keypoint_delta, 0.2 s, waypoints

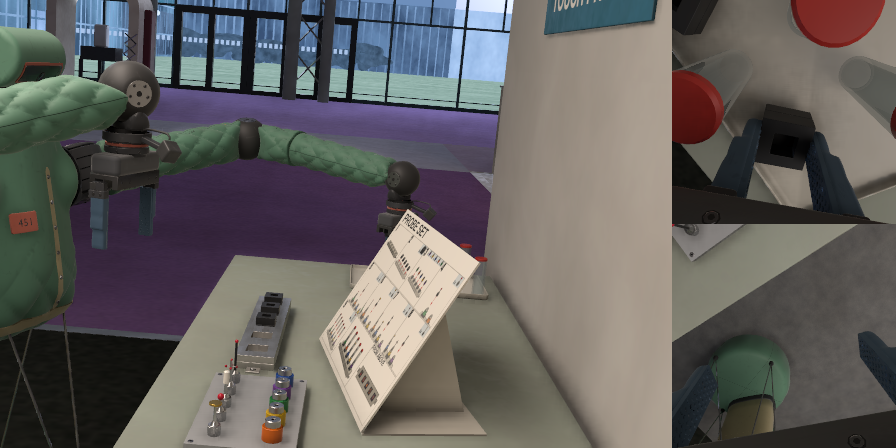R -292 280 1267, 0 100 0, -34 0 -94, 110. L 187 490 2160, -1 100 0, -67 0 -74, 35. Base. Camera 1375, 1 19 98, 100 -8 0

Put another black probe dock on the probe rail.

R500500500 L483477481507501509493500495 B500500500
